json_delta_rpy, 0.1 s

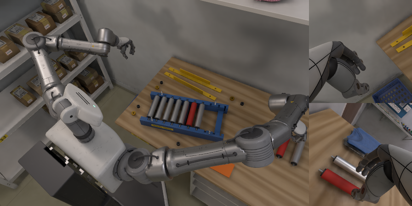R 654 -642 111, 0 2 -100, 2 -100 -2, 41, tips 14 22 134, 26 79 135, 6 79 135, -11 44 71. L 621 322 222, 0 0 -100, -100 0 0, 30, tips 15 -27 134, 26 -74 135, 7 -74 135, -11 -43 71. Base. Camera -41 -505 1103, 41 43 -80, 59 -80 -12

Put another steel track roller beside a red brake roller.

{"right": {"position": {"x": -4.7, "y": 20.1, "z": 1.3}, "rotation": {"roll": 1.8, "pitch": 0.2, "yaw": 0.9}, "grip": 0.40}, "left": {"grip": 0.30}}
